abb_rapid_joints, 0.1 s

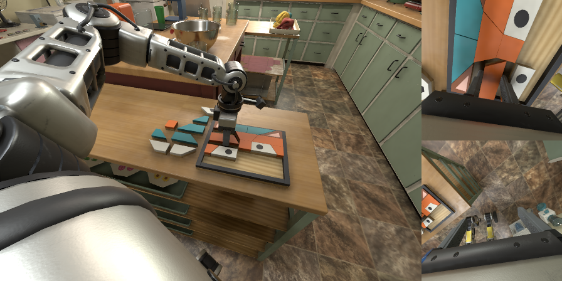R joints 109 40 -79 79 -79 116 -137, 479 -237 314, 0 0 -100, 0 -100 0, 110. L joints 102 51 -118 101 -86 70 -15, 446 257 38, 0 0 -100, -89 -47 0, 36. Torso joints 319. Base. Head 39 46. Camera 103 51 433, 54 44 -72, 63 -78 0
T_ROB_R: MoveAbsJ [109.2,39.8,-78.9,78.8,-79.0,115.5,-137.1], vmax, fine, tool0;
T_ROB_R: g_MoveTo 110.0;
T_ROB_L: MoveAbsJ [102.0,51.2,-118.5,101.2,-86.0,70.0,-14.9], vmax, fine, tool0;
T_ROB_L: g_MoveTo 36.3;
Set_torso [318.5];
Set_base [0.0,0.0,0.0];
Set_head [38.9,45.9];

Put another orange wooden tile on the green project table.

T_ROB_L: MoveAbsJ [102.3,51.3,-118.3,101.3,-85.8,70.4,-14.9], vmax, fine, tool0;
T_ROB_L: g_MoveTo 27.2;
Set_head [38.7,45.9];
